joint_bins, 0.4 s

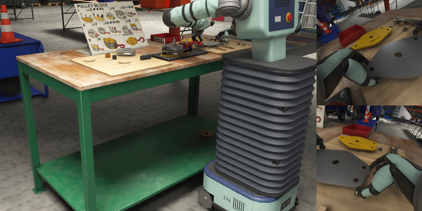R joints 16 60 -17 119 67 -57 75, 478 -243 872, 7 56 -82, 99 -13 0, 43, tips 13 1 104, 12 76 105, 5 36 62. L joints 77 31 -77 100 54 -68 117, 500 -76 872, -5 -41 -91, -99 13 0, 23, tips 13 -15 105, 13 -64 105, 5 -36 62. Torso joints 231. Base. Camera -866 1477 1248, 70 -62 -35, -66 -75 1

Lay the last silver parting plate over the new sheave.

130 122 126 132 117 120 142 132 127 129 129 128 128 128 128 128 128 129 129 128 126 130 133 121 71 127 129 127 128 128 128 128 128 128 128 128 128 128
